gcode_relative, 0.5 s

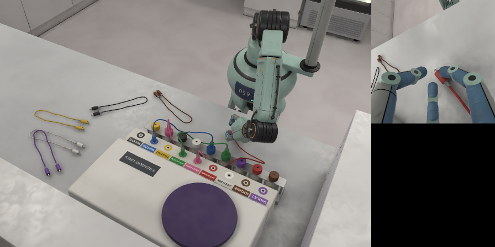R 418 65 36, -48 -57 -67, 42 52 -74, 24, tips 0 -20 147, 17 10 147, -18 9 147. Base. Camera 1360 392 1027, -62 -35 -70, -50 86 1

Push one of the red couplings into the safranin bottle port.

G91 G1 X1.9 Y0.7 Z-8.6 A-1.0 B0.4 C-0.5 S24.1
